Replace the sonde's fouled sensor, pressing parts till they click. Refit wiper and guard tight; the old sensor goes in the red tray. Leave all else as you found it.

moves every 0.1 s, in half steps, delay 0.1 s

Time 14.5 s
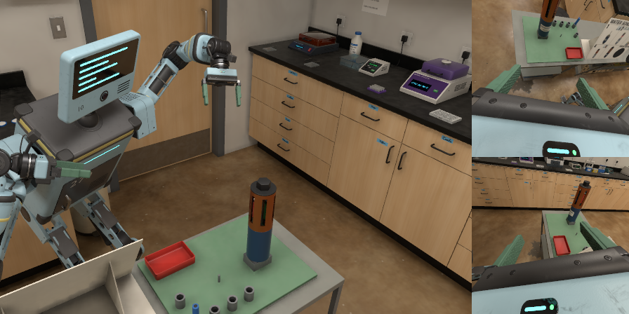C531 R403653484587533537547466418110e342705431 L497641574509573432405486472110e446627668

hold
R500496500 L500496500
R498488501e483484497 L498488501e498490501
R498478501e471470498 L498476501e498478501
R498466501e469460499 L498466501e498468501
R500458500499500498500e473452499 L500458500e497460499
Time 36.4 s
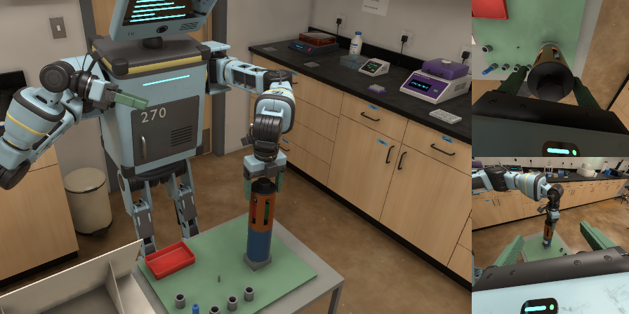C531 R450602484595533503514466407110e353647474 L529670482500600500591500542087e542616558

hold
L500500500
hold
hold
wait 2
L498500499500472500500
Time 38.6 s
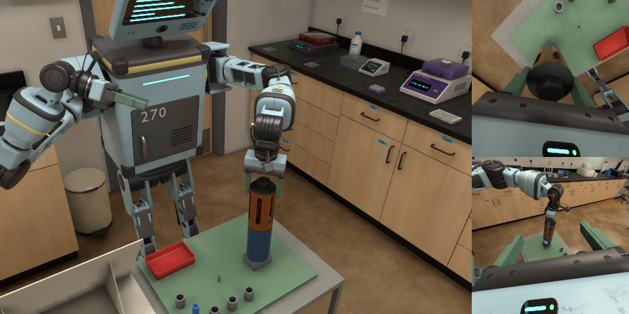C531 R450602484595533503514466407110e353647475 L528670482499600500401499512076e541612558

L502500501500390497500
L502500501500390497500
L500500500500392497500
L500500500501390498500
L500500500501390498500
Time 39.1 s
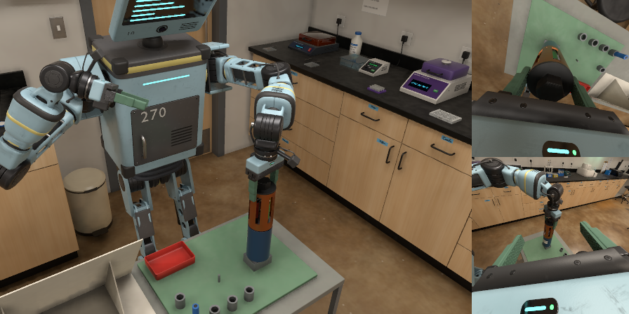C531 R450602484595533503514466407110e353647475 L528670482499600499437499423076e542610558

L500500500501392498500
L500500500501392498500
L500500500501392498500e492484497
L500500500501390498500
L500500500501394498500
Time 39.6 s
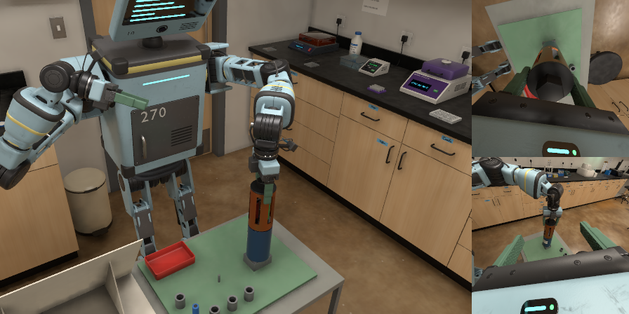C531 R450602484595533503514466407110e353647474 L529670482500600499532499405076e541608558

L500500500500414500500
L500500500500438500514
L500500500500466500511
hold
hold
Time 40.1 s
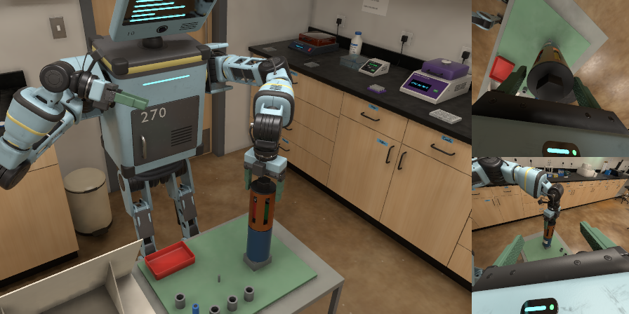C531 R450602484595533503514466407110e353647474 L528670482500600500585500447087e540606558

hold
L500500500
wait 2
L500500500500526500500
L500500500500556500500
L500500500500584500500
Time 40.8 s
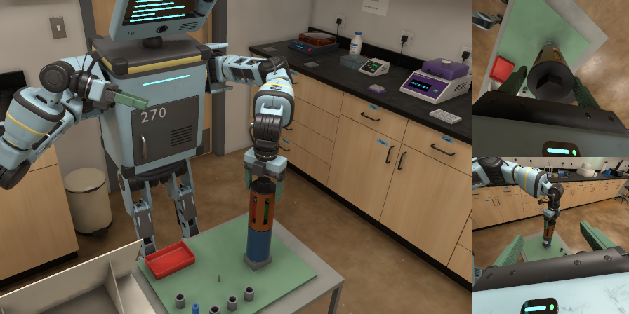C531 R450602484595533503514466407110e353647474 L528669482500600500581500442087e540606558

L500500500500600500500
L500500500503608500500
L500500500503610500500
L498500499500610500500
L500502500500608500500
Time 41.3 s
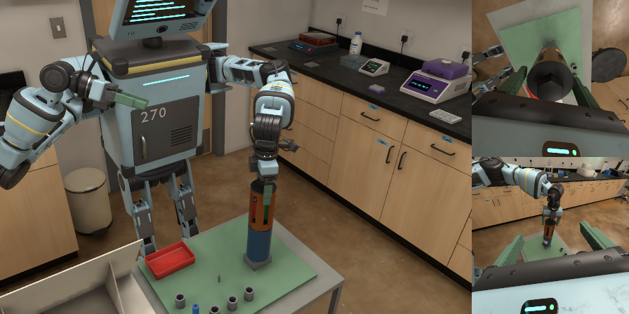C531 R450602484595533503514466407110e353647474 L529669482500600500505500400087e540609558

L500502500502608501500
L500500500502608501500
L500500500500608500500
L500500500500610500500
L500500500502610501500
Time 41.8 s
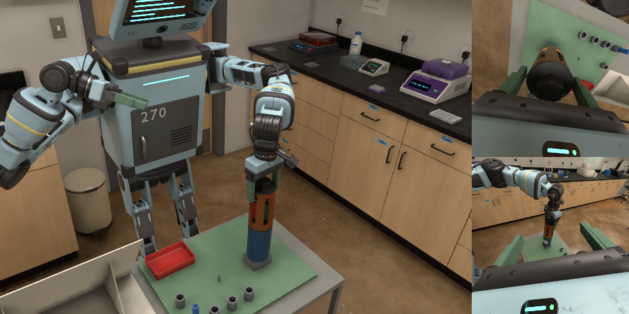C531 R450602484595533503514466407110e353647474 L528669482500600500418500443087e541611558

L500500500502610501500
L500500500500610500500
L500500500500608500500
L500500500502608501500
L500500500502608501500e498498499
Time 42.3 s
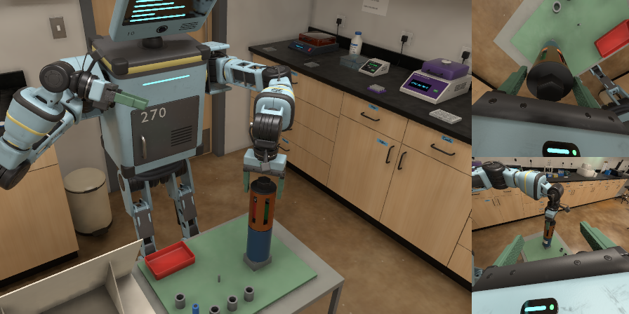C531 R450602484595533503514466407110e353647474 L528669482500600500408500539087e542613558

L500500500500608500500
L500500500500610500500
L500502500502610501500
L500500500502608501500
L500500500500608500500
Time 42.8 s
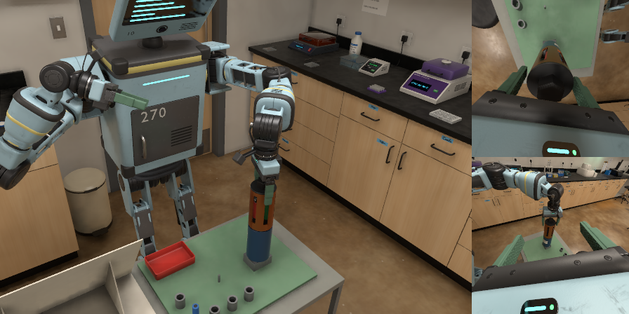C531 R450602484595533503514466407110e353647474 L528669482500600500485500599087e542614558

L500500500500608500500
L500500500500610500500
L500500500503606500500
L500500500503588500500
L498500499500562500500
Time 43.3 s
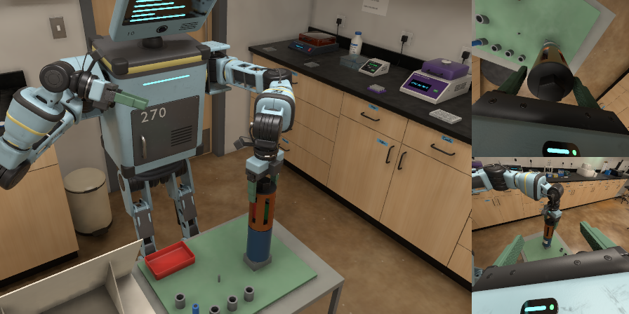C531 R450602484595533503514466407110e353647474 L529669482500600500575500566087e542615558

L500500500500534500500
hold
hold
L500500500500500500475
hold
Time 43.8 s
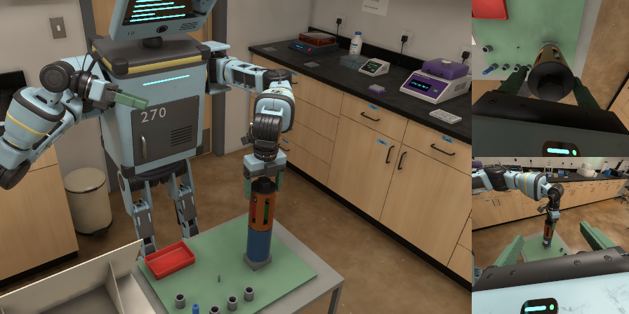C531 R450602484595533503514466407110e353647474 L528669482500600500591500541087e542616558

hold
hold
hold
hold
L498500499500472500500
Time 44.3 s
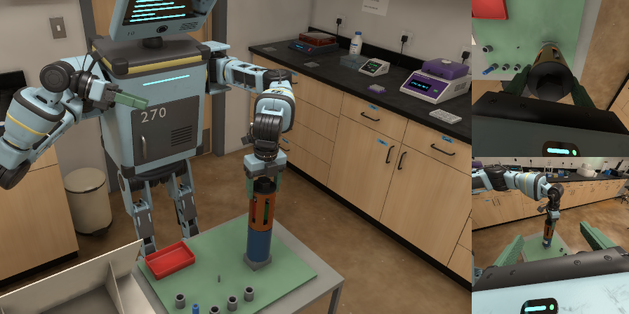C531 R450602484595533503514466407110e353647474 L529669482500600500591500541075e542616558

L498500499500442500500
L500500500498416499500
L500500500498400499500
L500500500498394499500
L500500500500392500500e499490502
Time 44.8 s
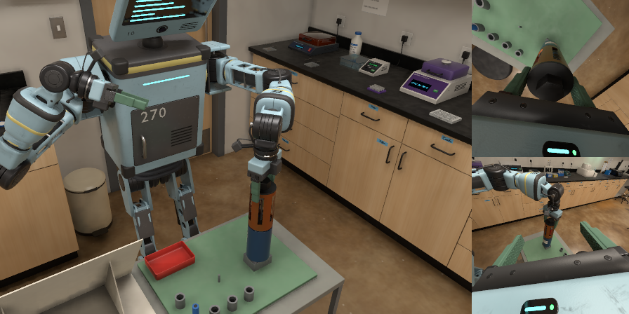C531 R450602484595533503514466407110e353647474 L529669482500600500546500589075e542615558

L500500500500390500500
L498500499498390499500
L498500499498390499500
L500500500498392499500
L500500500498390499500
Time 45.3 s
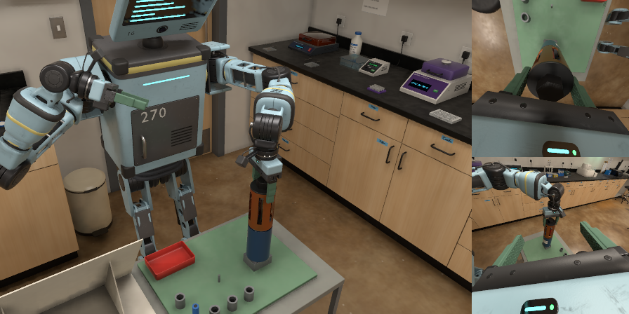C531 R450602484595533503514466407110e353647474 L528669482500600501449500586075e541614558

L500500500497390498500
L500500500497390498500
L501500498498392499500
L501500498500390497500e496486499
L500500500500390497500
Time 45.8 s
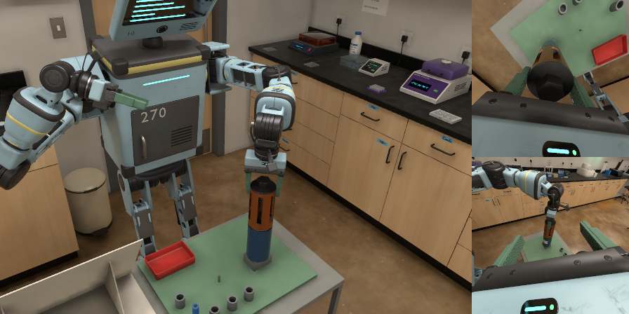C531 R450602484595533503514466407110e353647474 L528669482499600500400499503075e542613558

L500500500500390497500
L500500500500392497500
L500500500500392497500
L500500500500392497500
L502500501501390498500
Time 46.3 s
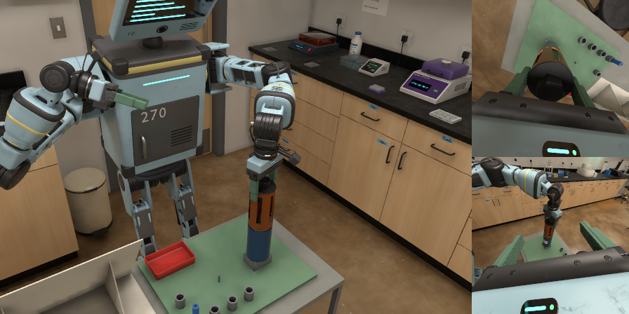C531 R450602484595533503514466407110e353647474 L528669482499600499445499417075e541610558

L500500500501390498500
L500500500501390498500
L500500500501390498500
L500500500500390500500e494486498
L500500500500394500500
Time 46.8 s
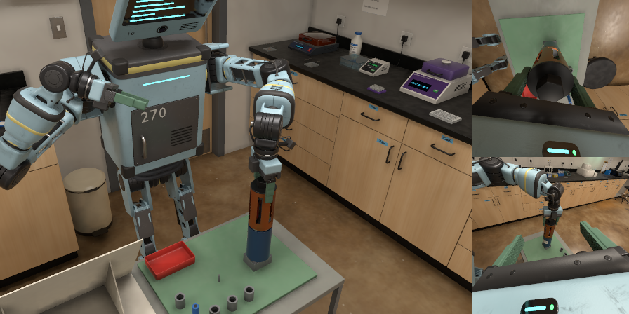C531 R450602484595533503514466407110e353647474 L529669482500600500542500409075e541608558

L500500500500414500500
L500500500500438500514
L498500499500466500512
hold
hold
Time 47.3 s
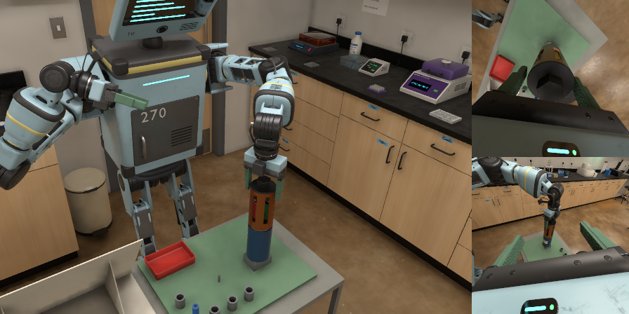C531 R450602484595533503514466407110e353647474 L528669482500600500585500448087e540606558

hold
hold
L502500501500526500500
L502500501500556500500
L500500500500582500500
L498500499501600498500
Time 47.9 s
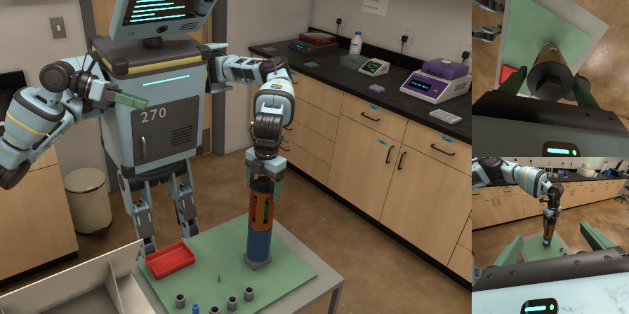C531 R450602484595533503514466407110e353647474 L529669482500600500568500426087e540606558

L500502500501608498500
L500502500502608501500
L500500500502608501500
L500500500502610501500
L500500500500612500500
